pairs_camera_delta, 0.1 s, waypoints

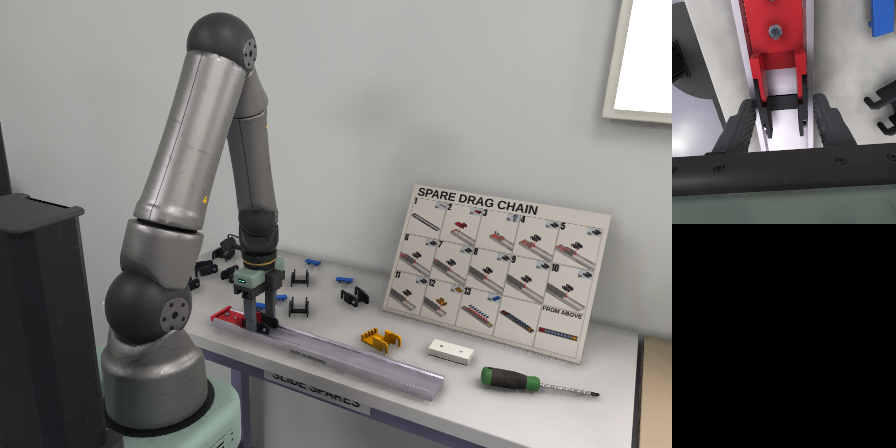R -155 195 1170, -2 95 33, 50 -27 82, 54. Base. Camera 603, 2 -95 -32

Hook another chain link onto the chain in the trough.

position x=+0 y=-8 z=-2 rotation rx=+0.0 ry=+0.5 rz=+0.1 | base forward=+0 left=+0 turn_left=+0.0
